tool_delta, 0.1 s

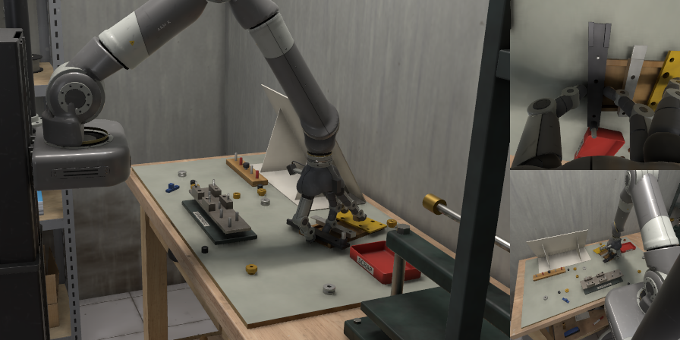R 173 669 1539, 5 100 4, 77 -6 64, 29, tips 0 -28 176, 30 123 158, 0 25 178, -30 123 158. Base. Camera 707, 1 32 95, 100 -3 0

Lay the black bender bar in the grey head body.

R500500500500500500493t500506500i500502499m500498500r500502499
